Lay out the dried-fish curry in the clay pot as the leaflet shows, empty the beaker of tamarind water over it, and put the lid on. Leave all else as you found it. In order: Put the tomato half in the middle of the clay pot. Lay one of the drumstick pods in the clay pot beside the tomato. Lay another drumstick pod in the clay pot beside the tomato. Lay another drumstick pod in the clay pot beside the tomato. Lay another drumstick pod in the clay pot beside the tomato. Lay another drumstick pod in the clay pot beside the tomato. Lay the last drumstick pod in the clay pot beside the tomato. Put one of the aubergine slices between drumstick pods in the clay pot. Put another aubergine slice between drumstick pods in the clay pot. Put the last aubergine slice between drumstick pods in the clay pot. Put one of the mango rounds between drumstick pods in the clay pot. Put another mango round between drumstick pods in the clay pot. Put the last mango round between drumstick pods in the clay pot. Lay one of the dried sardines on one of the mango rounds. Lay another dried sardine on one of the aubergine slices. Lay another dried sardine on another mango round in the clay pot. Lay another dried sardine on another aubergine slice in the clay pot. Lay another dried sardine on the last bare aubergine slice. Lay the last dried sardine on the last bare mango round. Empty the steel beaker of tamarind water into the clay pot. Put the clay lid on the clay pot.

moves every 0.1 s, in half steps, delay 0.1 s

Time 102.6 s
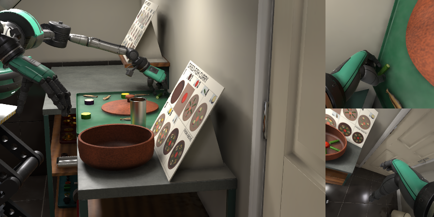C515 R427584549500600500600500491096t515488623i521606624m504606625r487607622l472604602e318540542 L495638816512590542404500529014t515474624i515432625m506457574r490460566l478461560e391568780

Lt500496500i500504500
Li500505500
L500506500t501496500i501506500
Lt500496500i501507500
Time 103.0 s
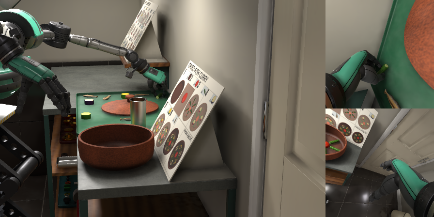C515 R427584549500600500600500491096t515488623i521606624m504606625r487607622l472604602e318540542 L495639816513590542404501529009t515469624i515434626m506457574r490460566l478461560e391569779

Lt500496500i501508499
Lt500496500i501509499
Lt500500499i501505499
Lt500495498i501508497m500500499r500500499l501500499
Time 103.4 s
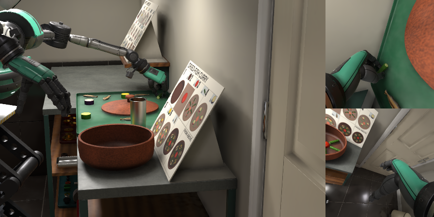C515 R427584549500600500600500491096t515488623i521606624m504606625r487607622l472604602e318540542 L495639816513590542404501529004t515466625i515438626m506457574r490460566l478461560e391569779

Lt501491497i502512496m500500497r500500497l501500497
Lt501488497i502514496
Li502513496m500500497r500500497l501500497
Lm500500497r500500497l501500497
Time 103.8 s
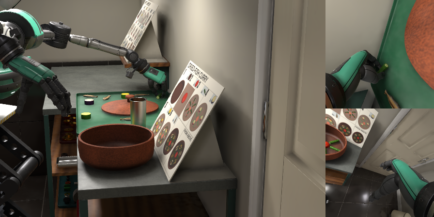C515 R427584549500600500600500491096t515488623i521606624m504606625r487607622l472604602e318540542 L495639816513590542404501529003t515465624i515439626m506457572r490460564l479461557e391569779

Lm500500497r500500497
Lm500500497r500500497l500500498
Lm500500497r500500497l500500498
hold
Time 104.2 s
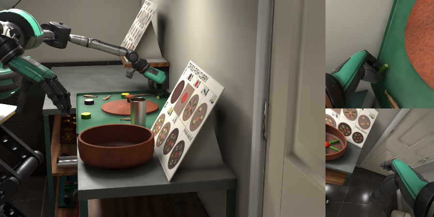C515 R427584549500600500600500491096t515488623i521606624m504606625r487607622l472604602e318540542 L495639816513590542404501529003t515465624i515439626m506456568r491460560l479461554e391569779

L497506501m500500497r500499498l500499498
L497496501
L496482499m500500497r499499498
L498466489
L494454475t501493498i501509498m500499498r499499499l500499499
